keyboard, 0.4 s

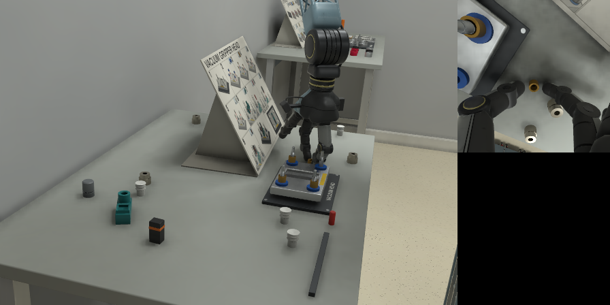R 232 463 1222, -1 100 4, -29 -4 96, 27, tips 0 -26 175, 30 125 156, 0 24 178, -30 125 157. Base. Camera 488, 2 35 93, 100 -5 0

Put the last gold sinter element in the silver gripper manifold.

> a1 f1 x4 thumb 0 4 0 middle 0 -3 1
